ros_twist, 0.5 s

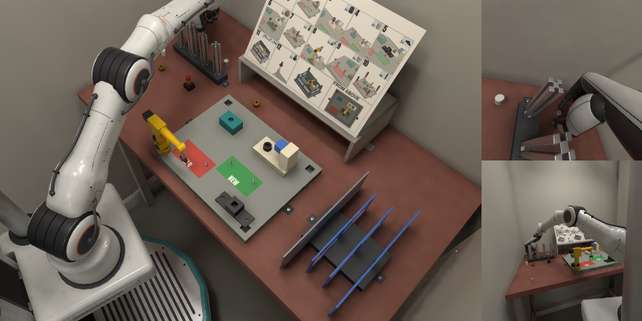R 674 536 27, 0 0 -100, 30 95 0, 11, tips 21 43 177, 22 89 178, 9 62 106, -14 57 93, -31 56 85. Base. Camera 212 -477 956, 28 45 -85, 85 -52 0

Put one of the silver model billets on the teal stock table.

twist: {linear: {x: 0.000, y: 0.000, z: 0.000}, angular: {x: 0.00, y: 0.00, z: 0.00}}
gripper: {position: 0.000}
thumb: {thumb_x: 0.000, thumb_y: 0.015, thumb_z: 0.000}
index: {index_x: 0.003, index_y: -0.020, index_z: 0.000}
middle: {middle_x: 0.000, middle_y: 0.000, middle_z: 0.000}
ring: {ring_x: 0.000, ring_y: 0.000, ring_z: 0.000}
little: {little_x: 0.000, little_y: 0.000, little_z: 0.000}
cmd_vel: {linear: {x: 0.000, y: 0.000}, angular: {z: 0.000}}
